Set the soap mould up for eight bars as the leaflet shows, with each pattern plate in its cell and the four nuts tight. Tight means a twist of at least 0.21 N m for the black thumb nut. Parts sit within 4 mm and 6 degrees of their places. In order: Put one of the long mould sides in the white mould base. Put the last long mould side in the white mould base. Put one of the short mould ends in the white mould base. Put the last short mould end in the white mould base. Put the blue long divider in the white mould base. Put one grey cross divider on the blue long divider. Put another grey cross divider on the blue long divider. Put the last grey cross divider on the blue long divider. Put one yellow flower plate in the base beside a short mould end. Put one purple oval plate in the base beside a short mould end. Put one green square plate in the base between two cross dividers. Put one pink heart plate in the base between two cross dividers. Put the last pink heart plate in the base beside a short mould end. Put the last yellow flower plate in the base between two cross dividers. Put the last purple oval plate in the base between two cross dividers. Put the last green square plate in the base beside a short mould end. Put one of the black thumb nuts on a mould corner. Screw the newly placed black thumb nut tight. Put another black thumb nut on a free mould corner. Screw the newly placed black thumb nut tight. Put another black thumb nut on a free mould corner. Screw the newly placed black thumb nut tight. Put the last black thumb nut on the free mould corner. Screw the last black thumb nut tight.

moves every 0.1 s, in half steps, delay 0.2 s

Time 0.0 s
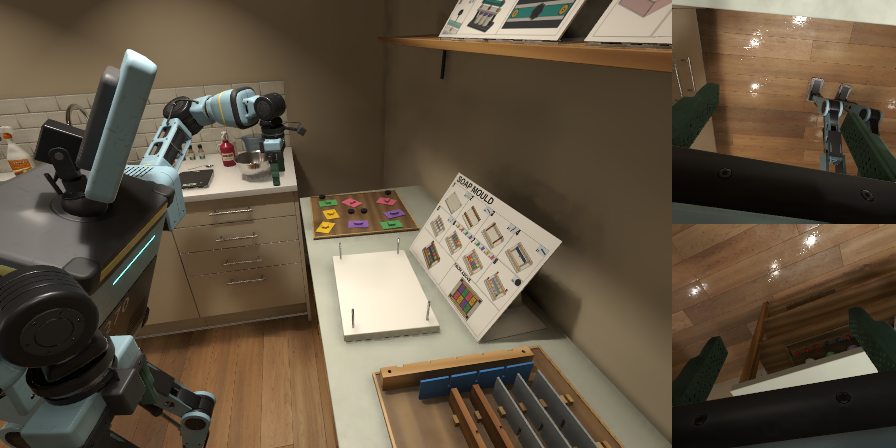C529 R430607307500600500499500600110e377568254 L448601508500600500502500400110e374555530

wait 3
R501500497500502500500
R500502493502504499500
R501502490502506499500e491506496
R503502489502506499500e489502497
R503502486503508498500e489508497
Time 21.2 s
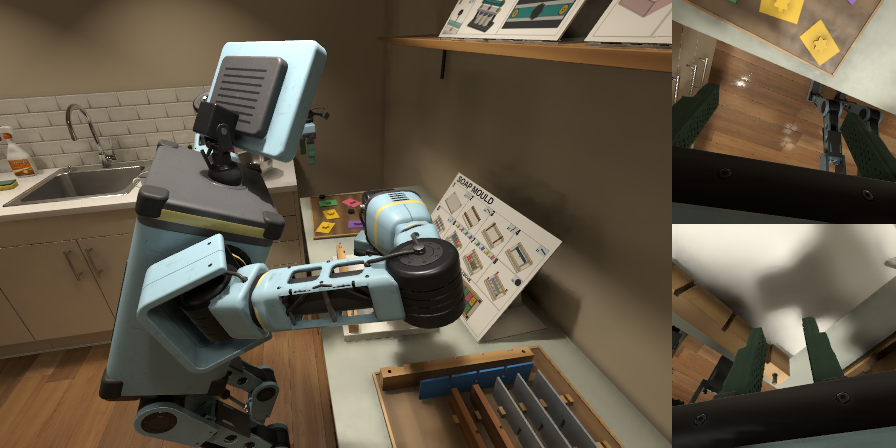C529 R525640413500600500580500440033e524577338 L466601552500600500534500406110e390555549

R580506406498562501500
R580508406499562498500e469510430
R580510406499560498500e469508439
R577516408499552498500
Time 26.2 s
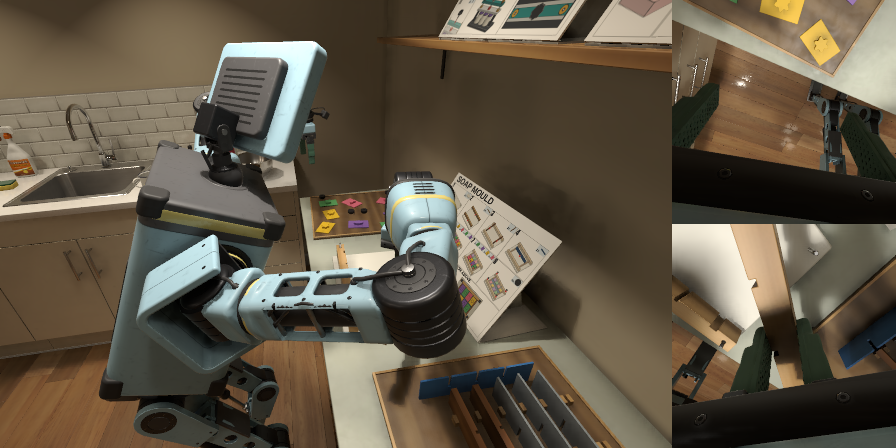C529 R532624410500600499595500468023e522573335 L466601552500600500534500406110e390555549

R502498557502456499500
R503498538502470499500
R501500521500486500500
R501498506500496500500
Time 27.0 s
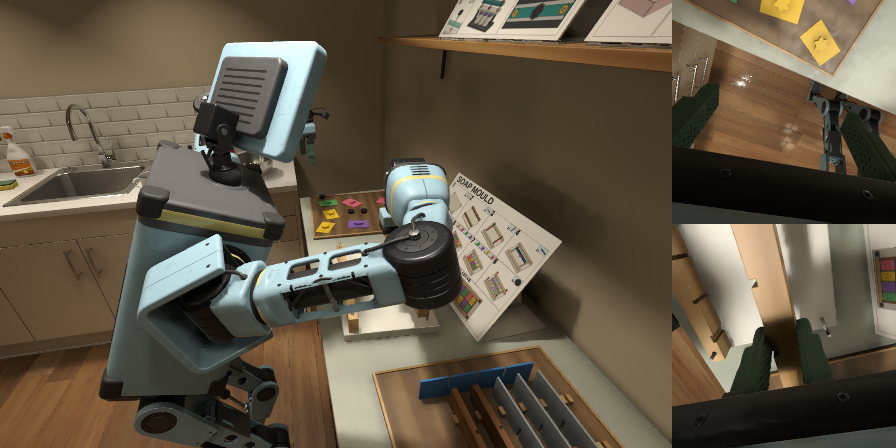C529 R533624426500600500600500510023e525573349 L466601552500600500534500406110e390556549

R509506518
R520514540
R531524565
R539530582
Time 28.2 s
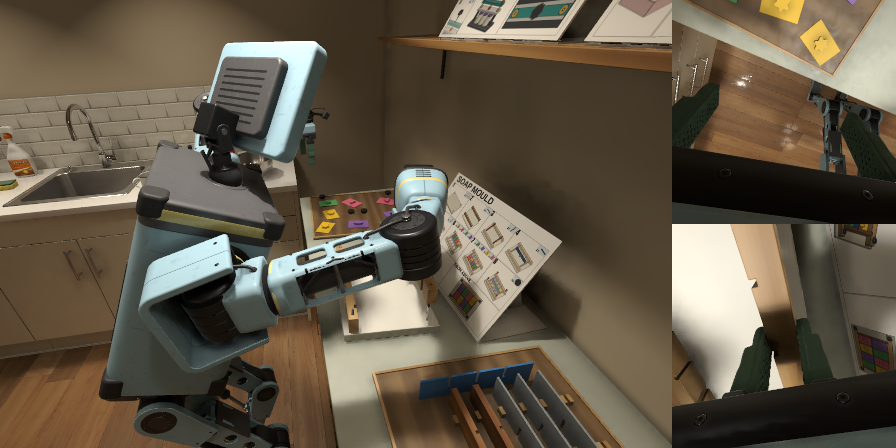C529 R544636449500600500600500510023e526581374 L466601552500600500534500406110e390556549

hold
R499502498
R499504498498500501500
R502506499
R500506500
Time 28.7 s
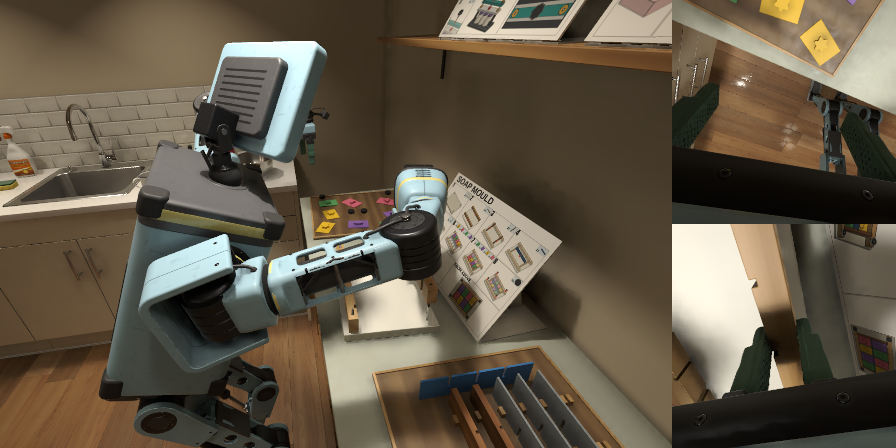C529 R544637449499600500600501510023e526582374 L466601552500600500534500406110e390556549

R500506500
R500508500
R500510500
R500510500
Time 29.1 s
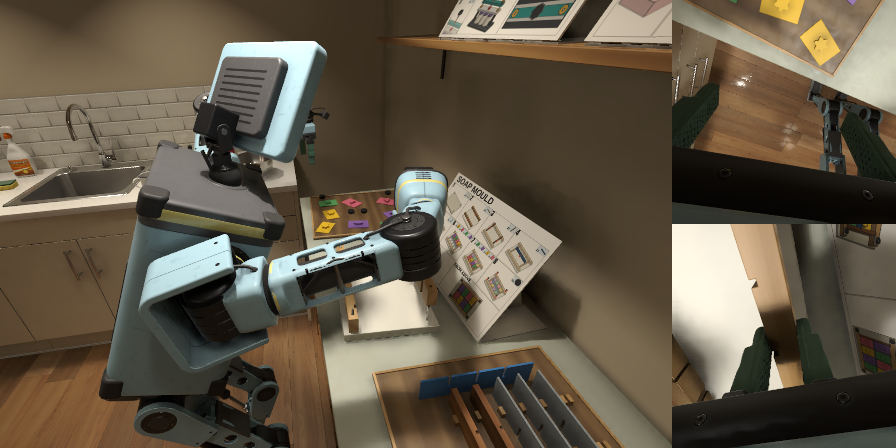C529 R544639449499600500600501510023e526583374 L466601552500600500534500406110e390556549

R500510500
R500510500
R499510498
R499508498
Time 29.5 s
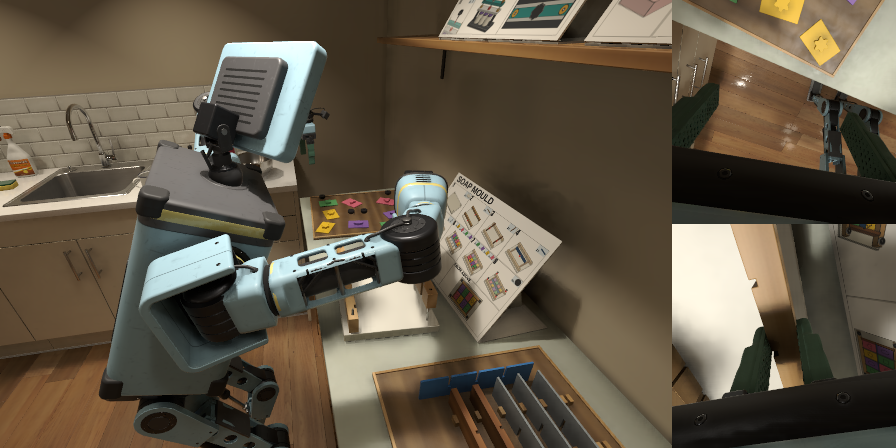C529 R544641449499600499600501510023e526584374 L466601552500600500534500406110e390556549

R500508500
R500510500
R500512500
R500510500
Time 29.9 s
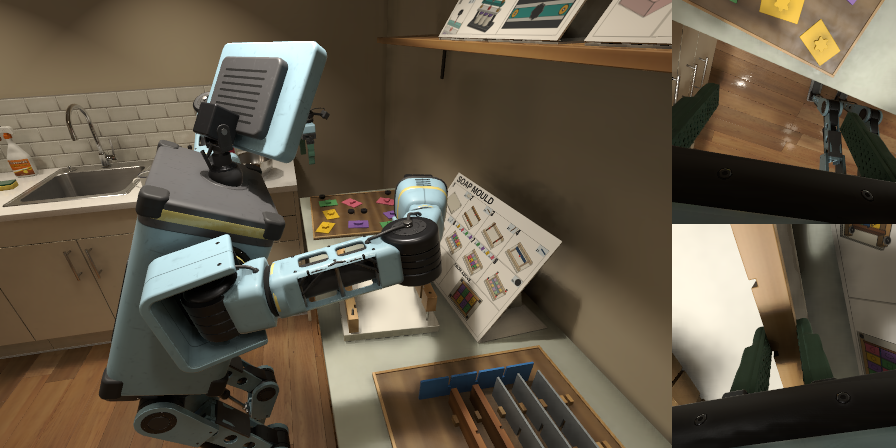C529 R544644449499600500600501510023e527585374 L466601552500600500534500406110e390556549

R500510500
R500510500
R498510501
R500508500
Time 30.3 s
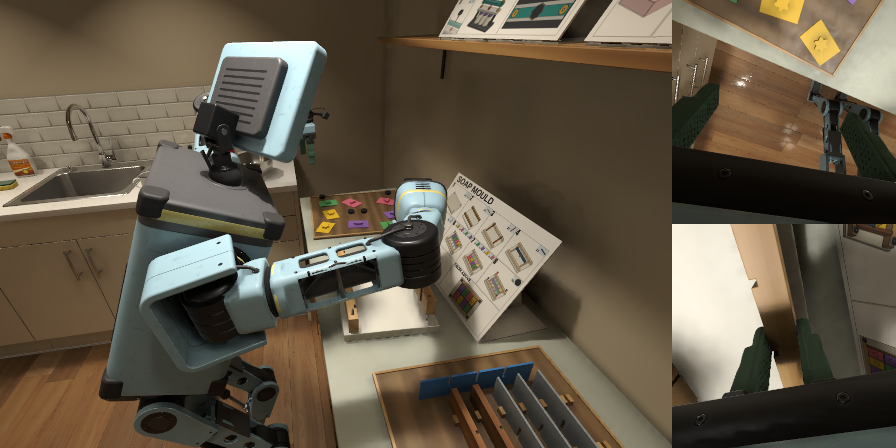C529 R544646449499600500600501510023e527587374 L466601552500600500534500406110e390556549

R500510500
R500510500
R499510498e500500500
R499510498e500498500
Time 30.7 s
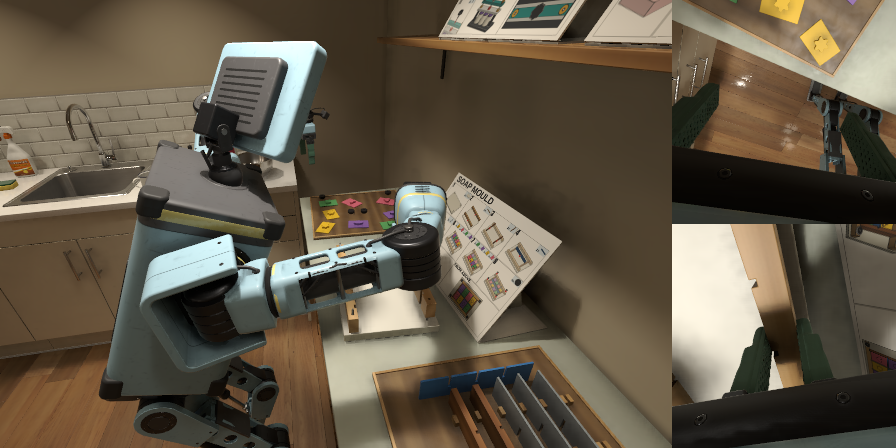C529 R544649449499600500600501510023e527588374 L466601552500600500534500406110e390556549

R500508500
R498510501
R500510500
R500510500
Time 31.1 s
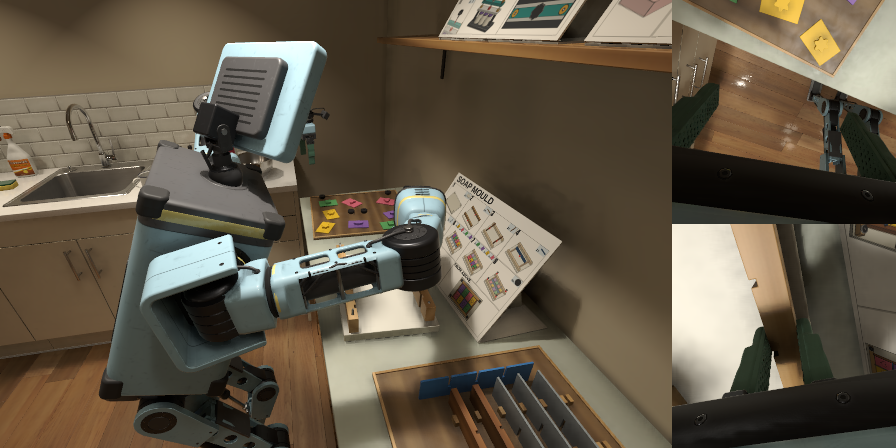C529 R544651449499600500600501510023e527588375 L466601552500600500534500406110e390556549

R500508500
R500508500
R500506500
hold
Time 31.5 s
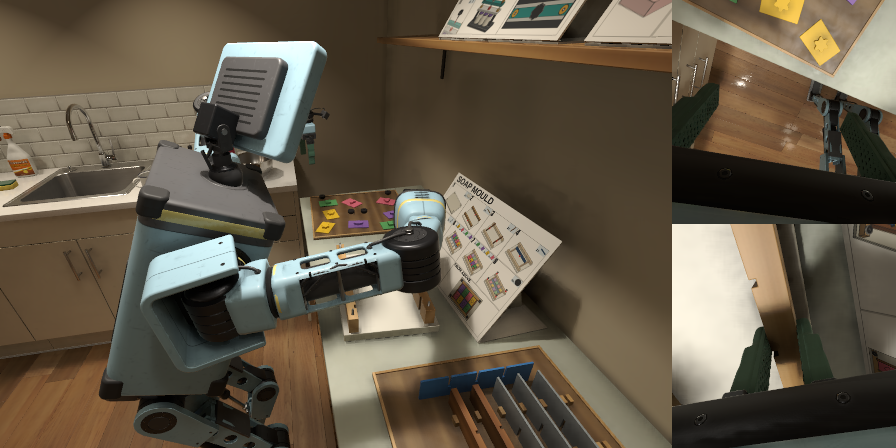C529 R544654449499600499600501510023e527590375 L466601552500600500534500406110e390556549

hold
R500502500500500500514
R500502500500500500509
hold
hold
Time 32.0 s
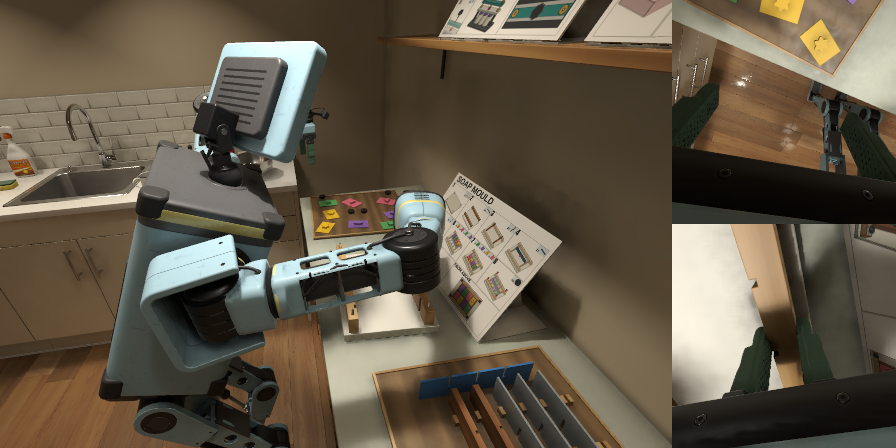C529 R544654449499600500600501510035e527590375 L466601552500600500534500406110e390556549

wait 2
R500498500
R500496500
R500482500
R500460500
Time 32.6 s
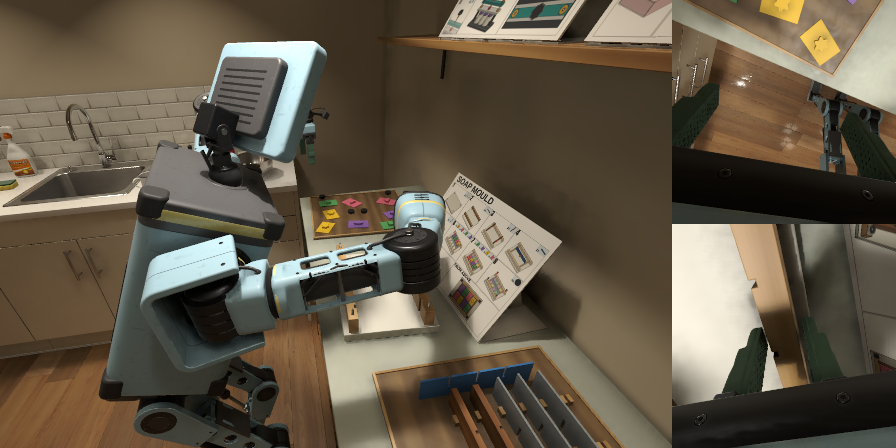C529 R544654449499600500600501510032e527590375 L466601552500600500534500406110e390556549

R502440487
R505428466
R512440436
R516476403
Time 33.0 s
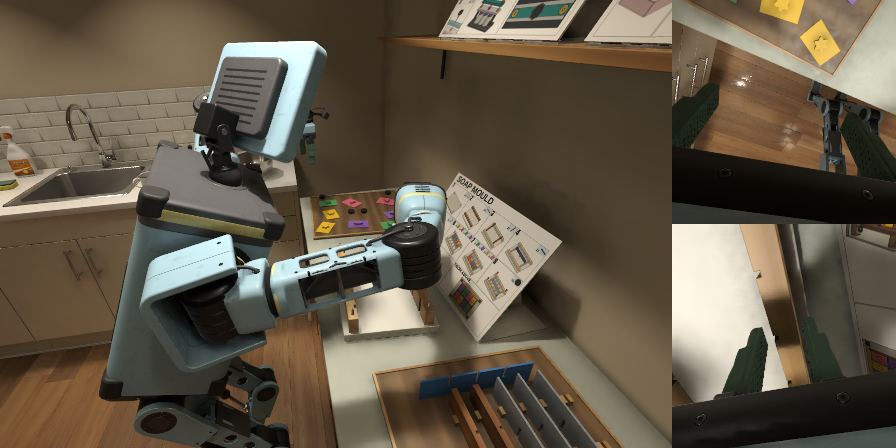C529 R544644447499600500600501510032e527584371 L466601552500600500534500406110e390556549

R519500382500498500500
R521506379e492496388
R520506380498498501500
R518506381498498501500
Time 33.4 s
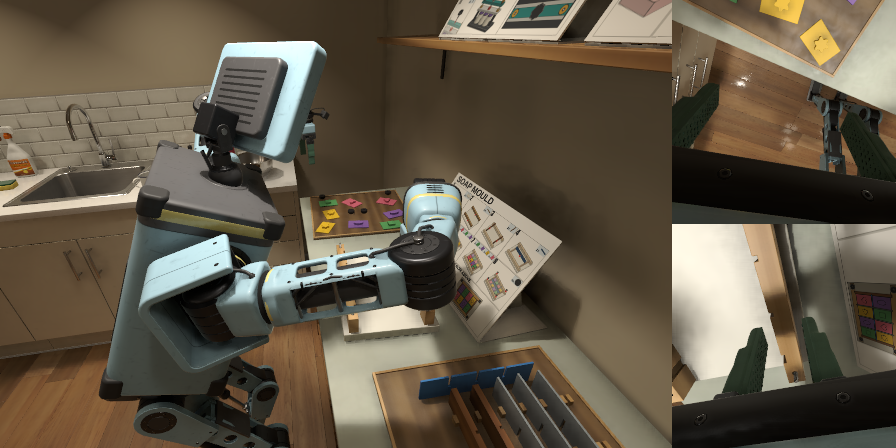C529 R548639425500600500599500510032e527582348 L466601552500600500534500406110e390556549

R520506380
R520504380500498500500
R520506380
R520506380500498500500e457512416
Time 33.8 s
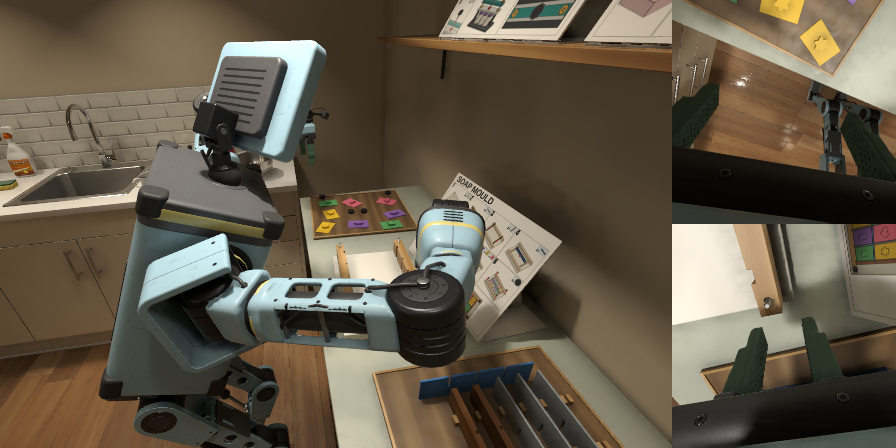C529 R553640399500600500599500512032e521584325 L466601552500600500534500406110e390556549

R520506380498496501500e452506422
R520508380
R520514384
R518530388
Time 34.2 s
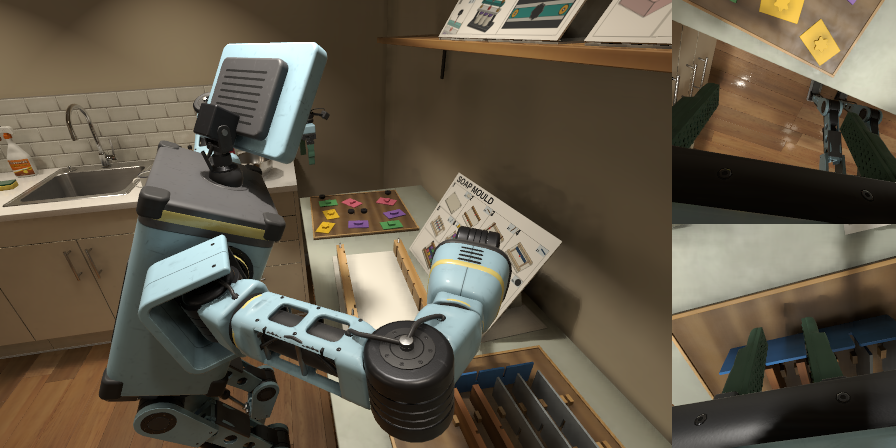C529 R557641373500600500599500514032e511587308 L466600552500600500534500406110e390555549

R516528408500498500500
R513526433
R506516461
R502508485
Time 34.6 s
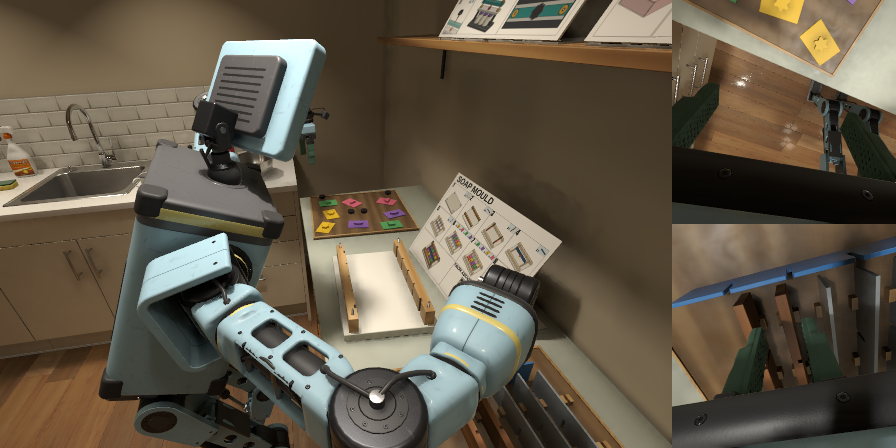C529 R561647350499600500599501515032e503591298 L466601552500600500534500406110e390555549

hold
hold
hold
R499514503499500498493
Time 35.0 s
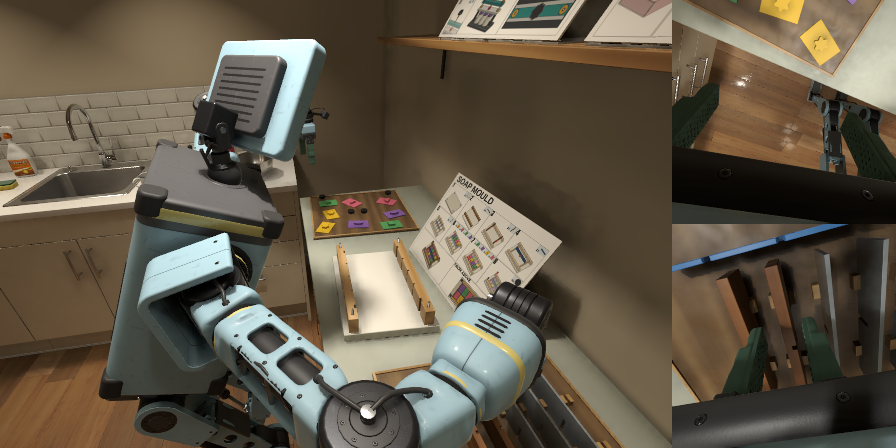C529 R562649347499600500599501515032e502591298 L466601552500600500534500406110e390555549

R499530503
R501534502
R500532500
R500528500502500499500
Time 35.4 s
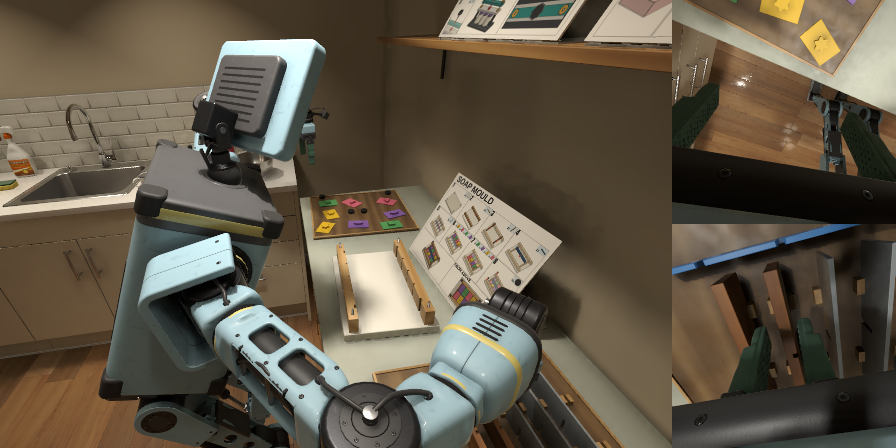C529 R562654347500600500599500515025e502593298 L466601552500600500534500406110e390555549

R498524501
R500514500
hold
hold
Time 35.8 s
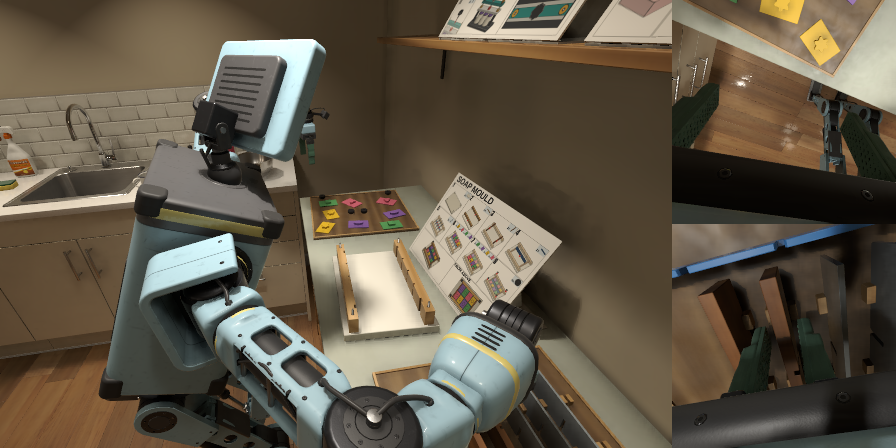C529 R562659347500600500599500515025e502594298 L466601552500600500534500406110e390555549

hold
R500500500500500500474
hold
hold
hold
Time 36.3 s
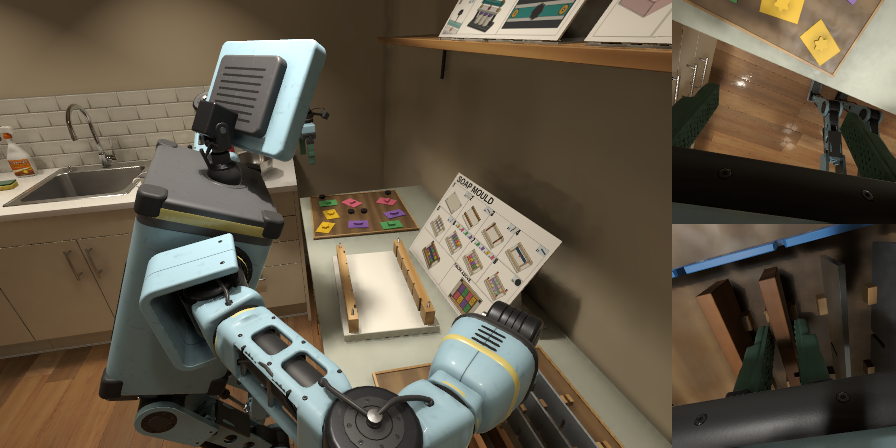C529 R562659347501600500599499515011e502594298 L466601552500600500534500406110e390555549

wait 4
R500492500
R500480500
R500458500
R500432500e500476500
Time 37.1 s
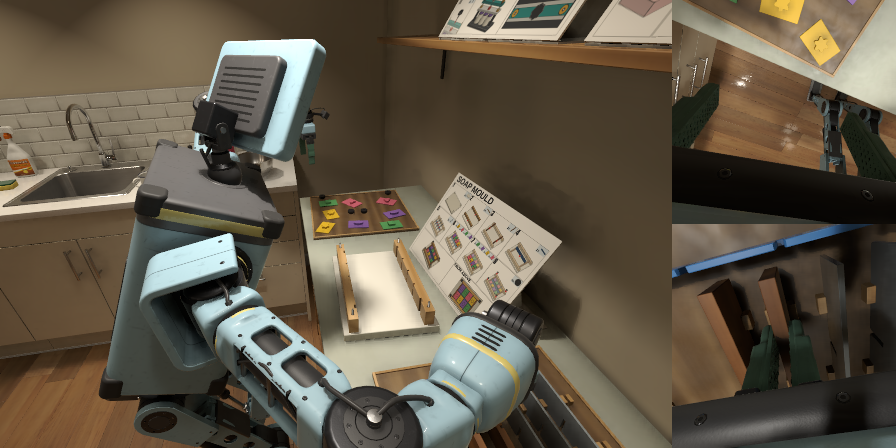C529 R562657347500600500599499515011e502594298 L466601552500600500534500406110e390555549

R497410507500496500500
R489396516498490501500
R475412539498476501500
R453454569500456500500
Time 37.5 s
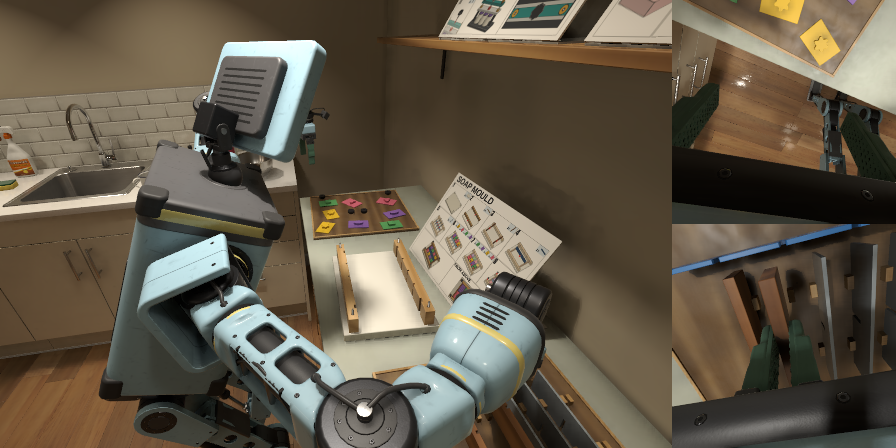C529 R561638349501600500598499519011e502589298 L466601552500600500534500406110e390555549

R440486589500442500500
R434498595499438503500e521486527
R434502595501440502500e527484533
R434502595500438500500e530484538
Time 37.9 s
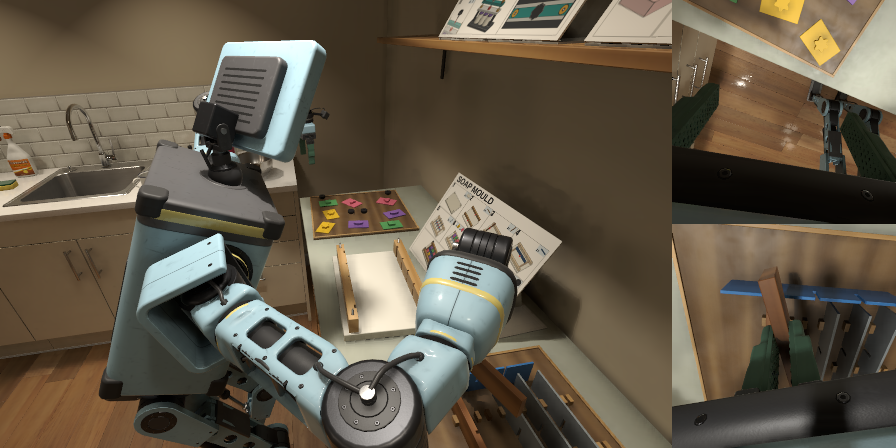C529 R548632366501600500583500555011e506586302 L466601552500600500534500406110e390555549

R435502592501438502500e535488544
R436500594501440502500e537486552
R436502594501440502500e540484565
R436500594500438500500
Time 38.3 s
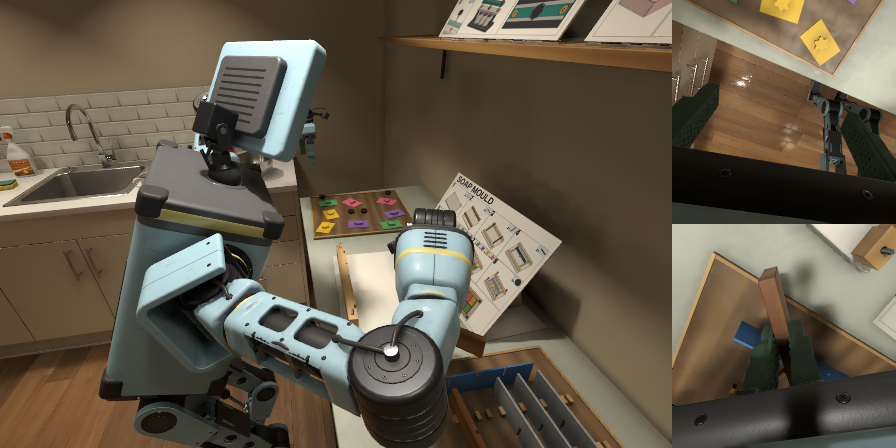C529 R534633387501600500549500587011e513582312 L466601552500600500534500406110e390555549

R436500591500440500500
R439502587500444500500
R450510571501454502500e526494569
R467522546501470502500e517500546
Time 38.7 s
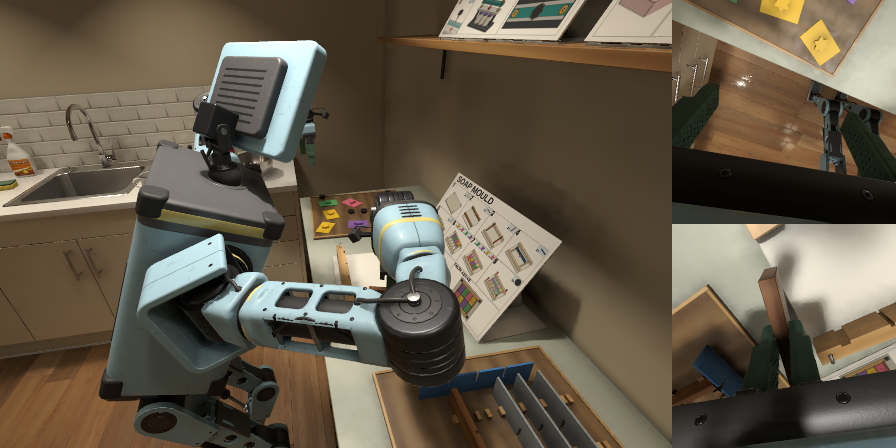C529 R518633409501600499501501600011e522580330 L466601552500600500534500406110e390555549

R484530524500484500500
R494534509
R498528501
R500514500
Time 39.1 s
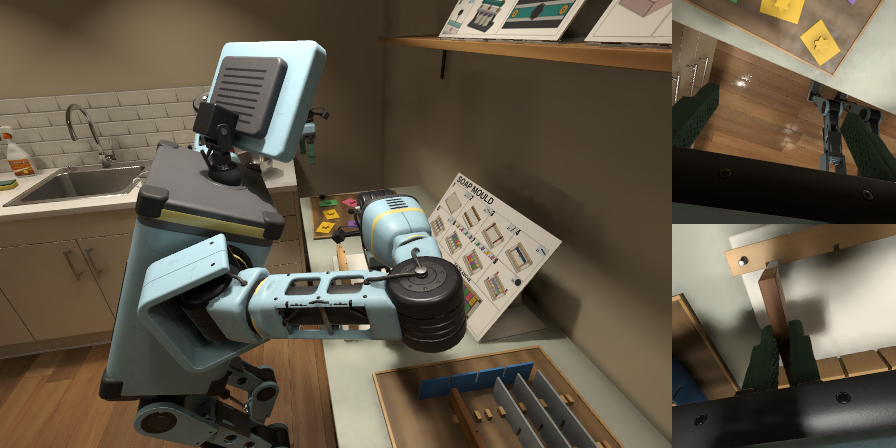C529 R515639413500600499491501600011e524581337 L466601552500600500534500406110e390555549

R502502499502500499500
hold
R500500500
hold
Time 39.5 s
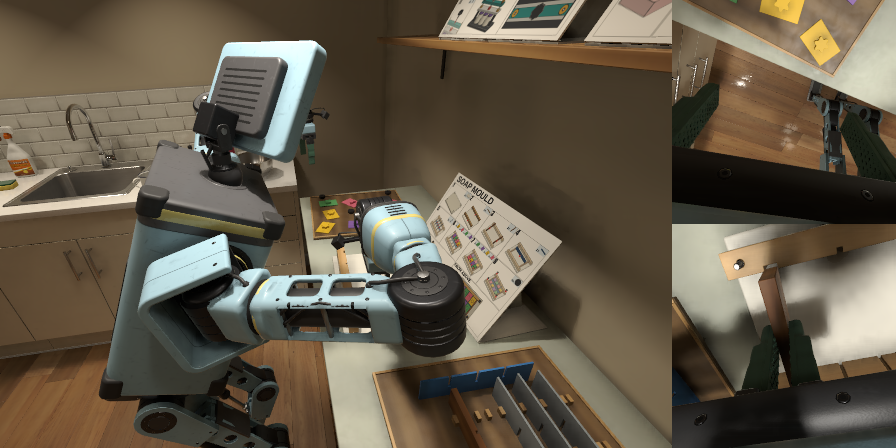C529 R515641413501600500491500600011e524582337 L466601552500600500534500406110e390555549

hold
R500502500499500498500
R500506500
R500510500
R500512500
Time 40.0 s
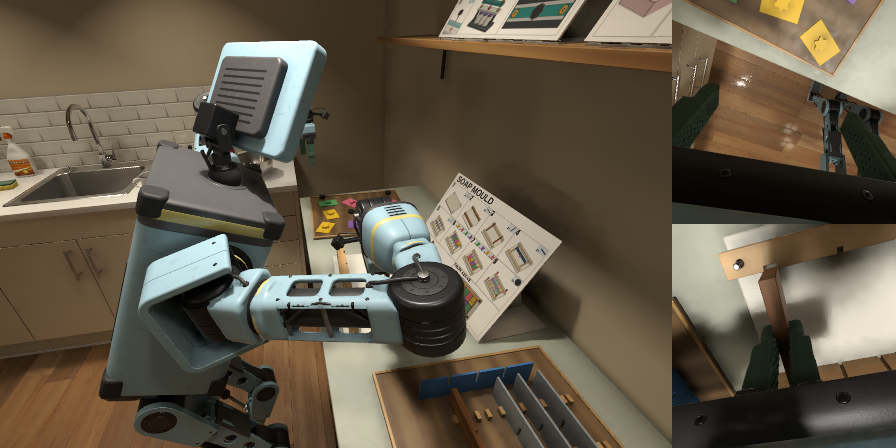C529 R515642413502600499491501600011e525582337 L466601552500600500534500406110e390555549

R500510500
R499510498
R499510498
R500510500
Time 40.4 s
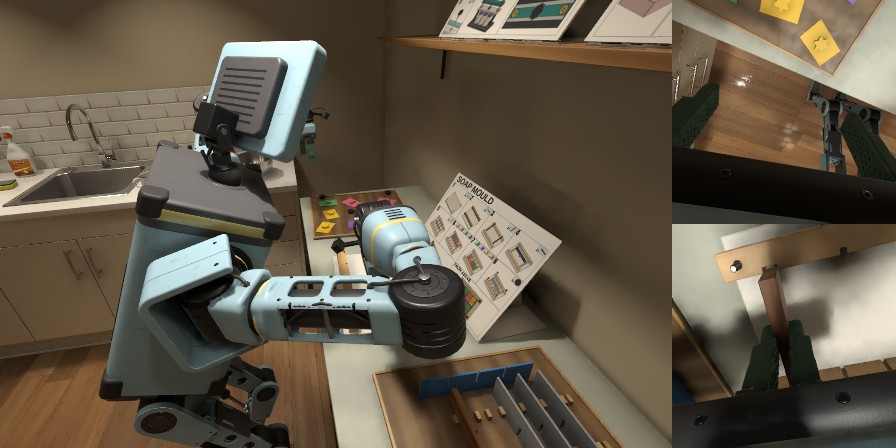C529 R515644413501600499491501600011e525584337 L466601552500600500534500406110e390555549

R500510500
R500510500
R500510500
R500510500
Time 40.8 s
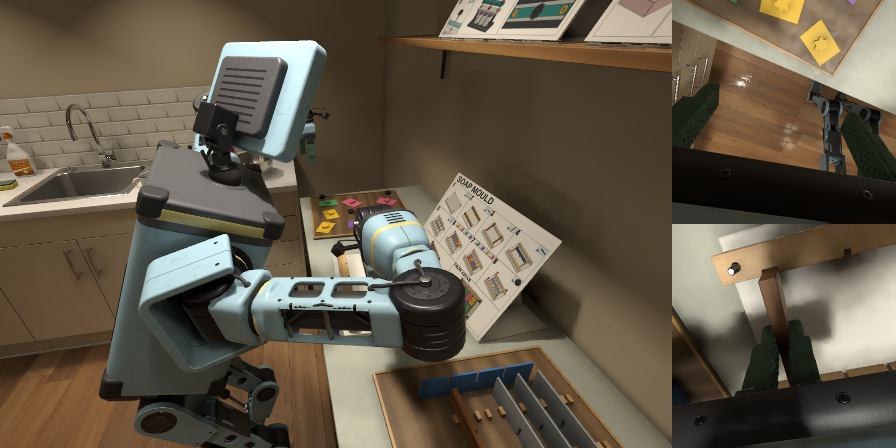C529 R515646413502600499491501600011e525585337 L466601552500600500534500406110e390555549

R500510500
R500510500
R500510500
R498510501
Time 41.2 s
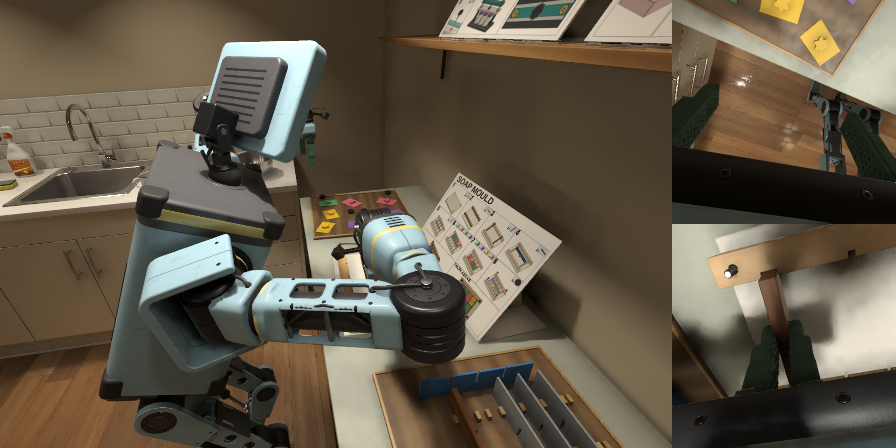C529 R515649413502600499491501600011e525586337 L466601552500600500534500406110e390555549

R498510501
R500512500
R500512500
R500510500
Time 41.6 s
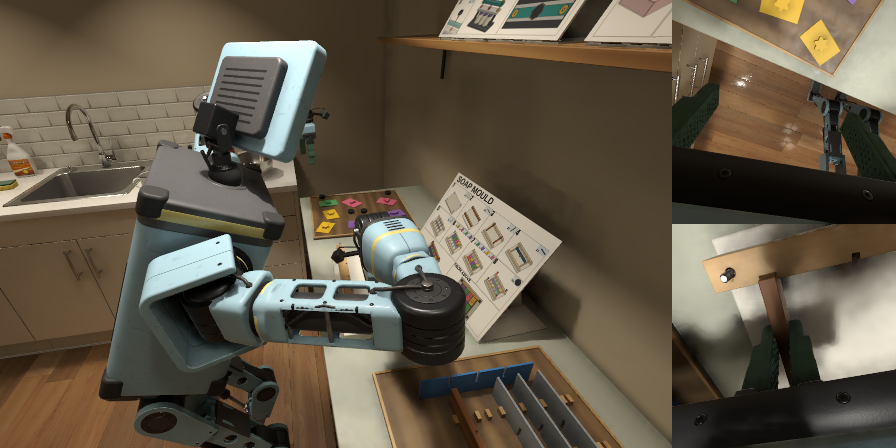C529 R515651413502600499491501600011e526588338 L466601552500600500534500406110e390555549

R500508500
R500510500
R500508500
hold
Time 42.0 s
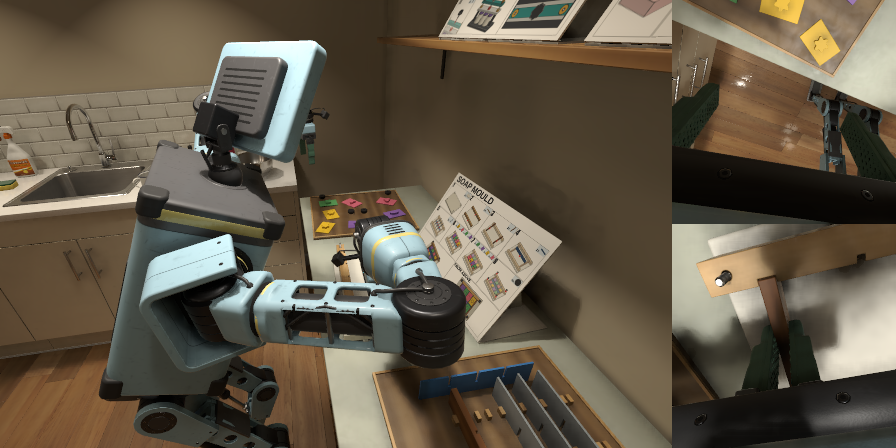C529 R515654413502600499491501600011e526589338 L466601552500600500534500406110e390555549

hold
R500500500500500500515
hold
hold
hold
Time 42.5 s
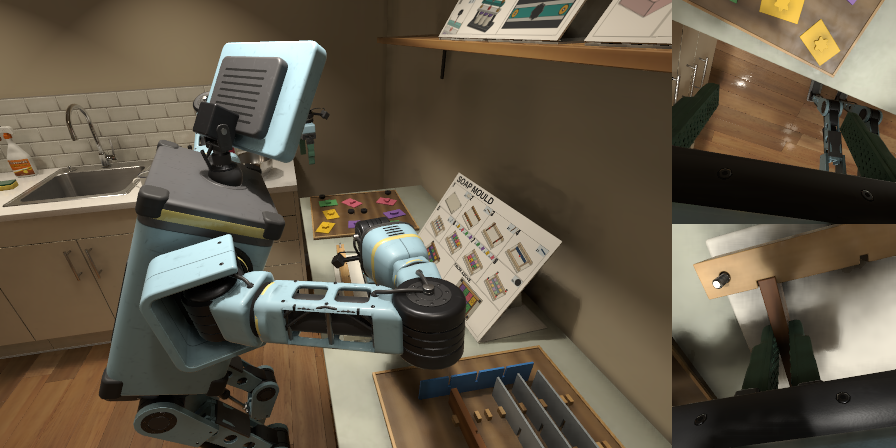C529 R515654413502600499491501600022e526589338 L466601552500600500534500406110e390555549

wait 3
R500498500
R500492500
R500472500e497478499
R502450496500502500500
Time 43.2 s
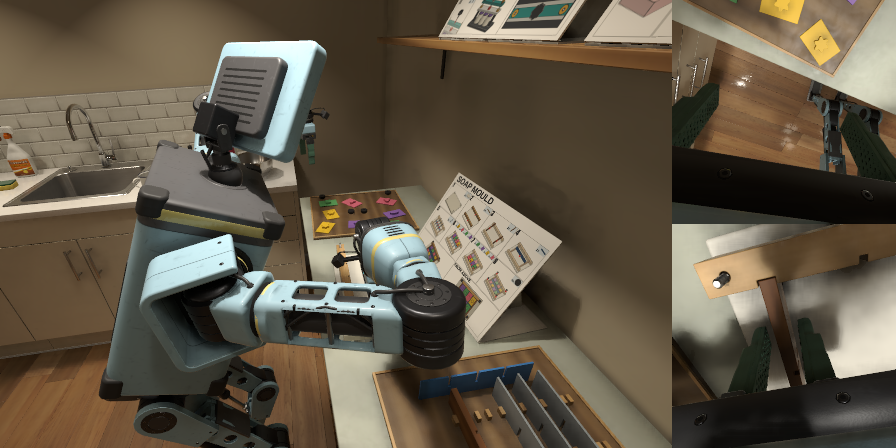C529 R515653413502600499491501600026e526589338 L466601552500600500534500406110e390555549

R511434479500514500500
R523434458500530500500
R539460426501552502500
R551492403501568502500e458506401
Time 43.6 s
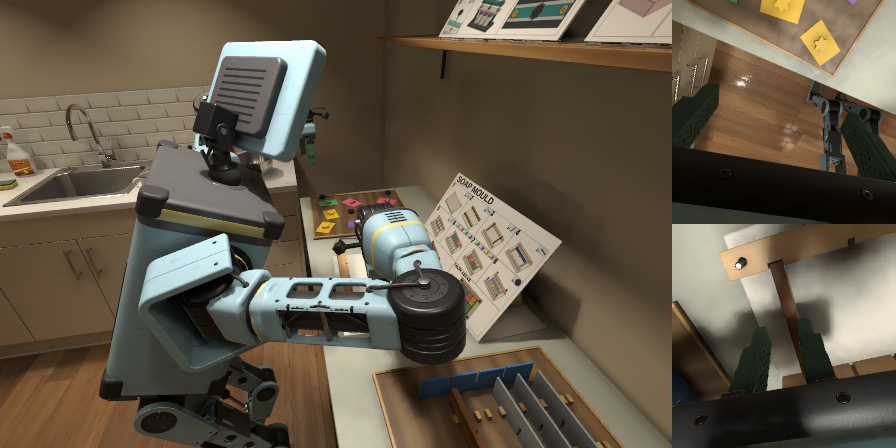C529 R518640409502600500502500600026e523582332 L466601552500600500534500406110e390555549

R555506391500574500500e450510399
R555508391500576500500
R556508393500576500500
R556510393500574500500
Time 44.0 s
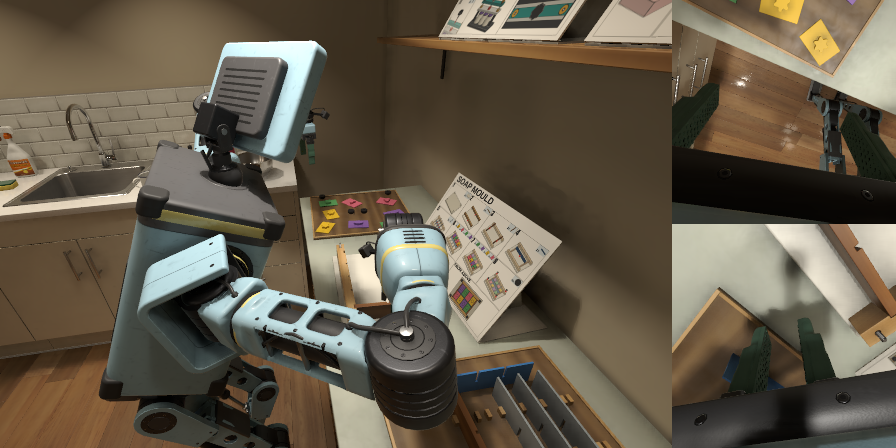C529 R529640386501600500554499584026e512585310 L466601552500600500534500406110e390556549

R556510393500572500500
R554512394498570501500
R554522396498562501500e459510460
R549530404500550500500
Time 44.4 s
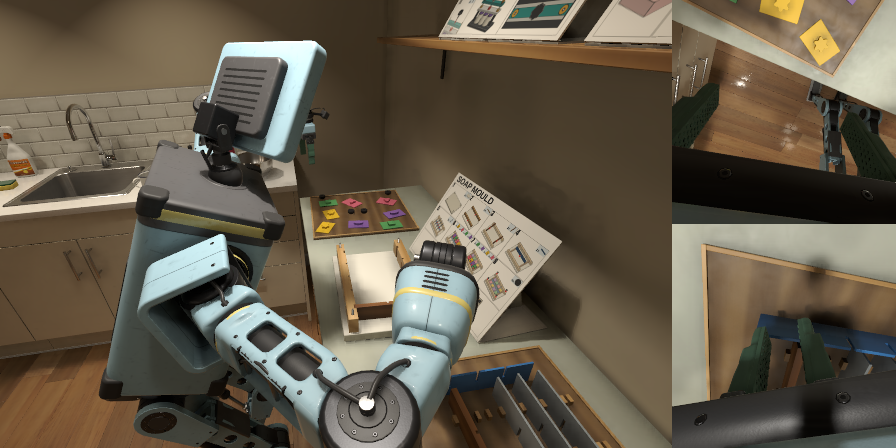C529 R542642362500600500590500543026e501590297 L466601552500600500534500406110e390556549

R537528427499532498500
R524524452497518499500
R512512478500508500500
hold
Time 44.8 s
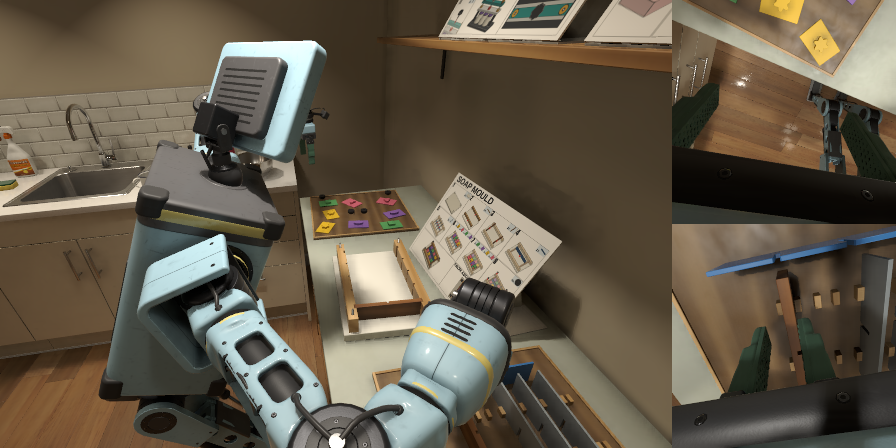C529 R550648346500600500599500516026e495592292 L466601552500600500534500406110e390556549

hold
hold
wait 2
R500518500
R500534500499500498500
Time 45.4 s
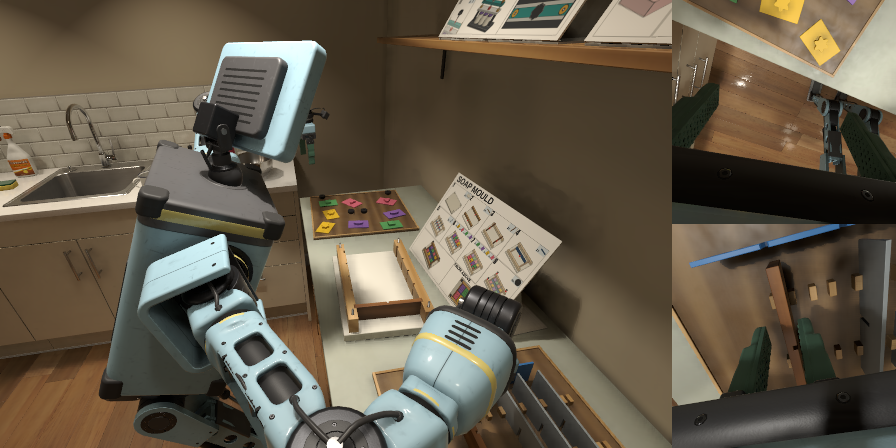C529 R550648345500600501599500515026e494593291 L466601552500600500534500406110e390555549

R500536500
R500530500
R500528500
R500526500
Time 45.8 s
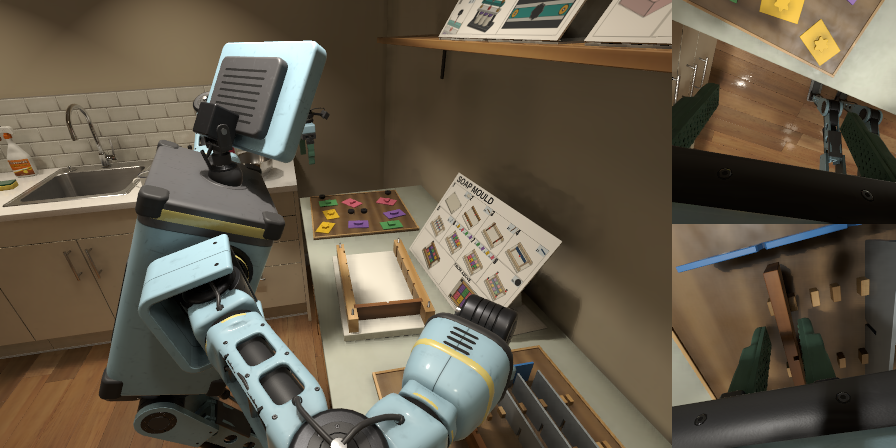C529 R551655345500600500599500515026e495594292 L466601552500600500534500406110e390555549

R500514500
hold
hold
R500500500500500500474
